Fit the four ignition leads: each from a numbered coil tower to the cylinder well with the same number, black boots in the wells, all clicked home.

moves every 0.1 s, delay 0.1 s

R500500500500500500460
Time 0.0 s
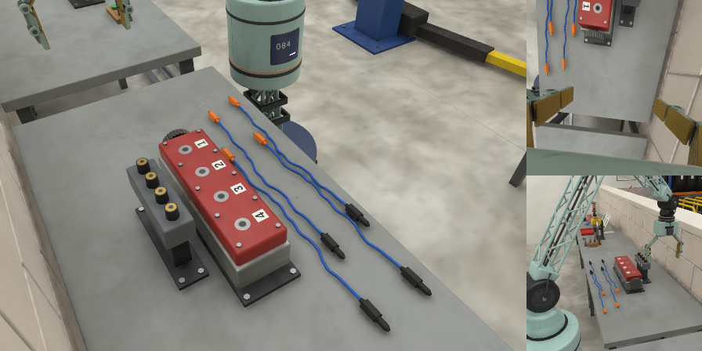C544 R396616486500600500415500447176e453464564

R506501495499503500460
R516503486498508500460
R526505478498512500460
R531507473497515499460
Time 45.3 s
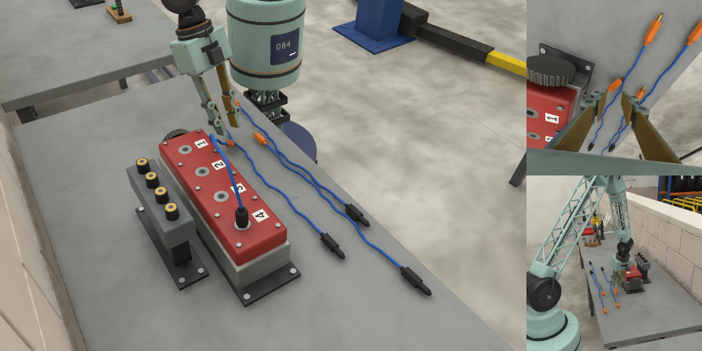C544 R474674479526594478571497570036e465482531

R499500500502518496500
R499500501502518496500
R499500501502518496500
R499500500502517495500
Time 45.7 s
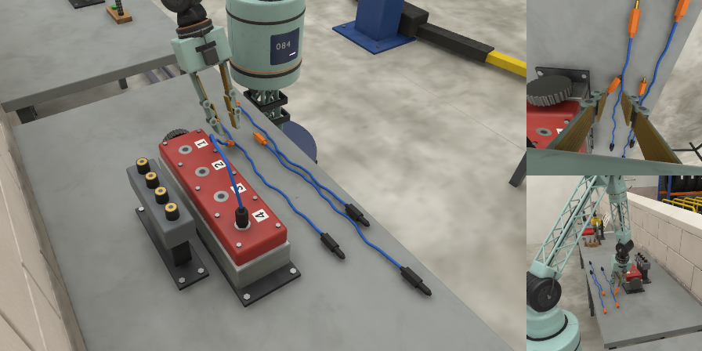C544 R473674479526593473587489547036e464482531

R499500500502517495500
R499501500502518496500
R500500501502518496500
R500500501502518496500
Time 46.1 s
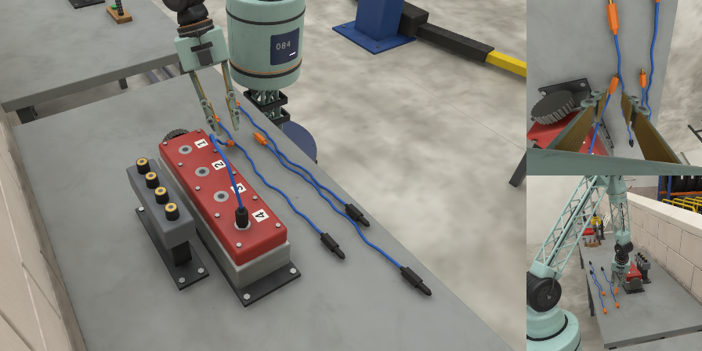C544 R473674479524592469596482521036e463482532

R499500500501518496500
R499501501501518496500
R499501501502517496500
R499501500502517496500
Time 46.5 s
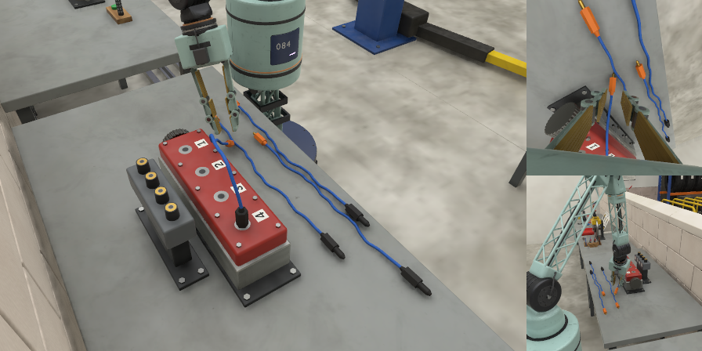C544 R473674479521591465597475494036e464482532

R499501502501515496500
R498502503501512497500
R498502502500506498500
hold
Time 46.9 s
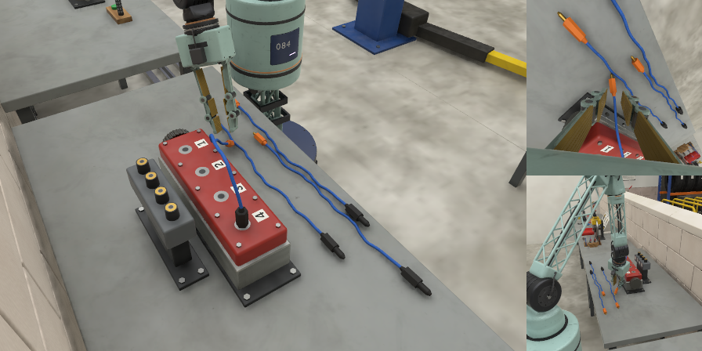C544 R472675480519591463592470474036e464482531

R500500500500500500500
hold
R500501500
R501508498
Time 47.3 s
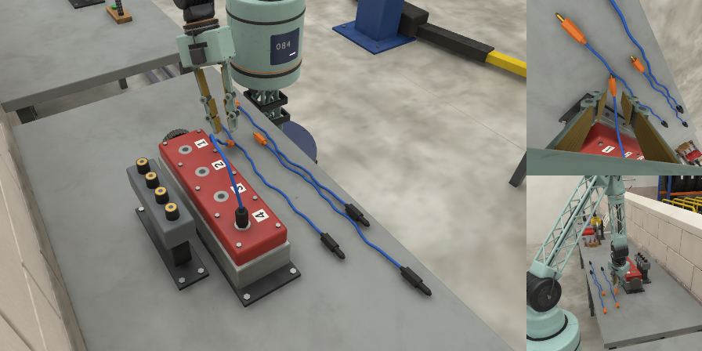C544 R472675480519591463592470473036e464482531

R503516496
R503522494
R501522495
R500519496
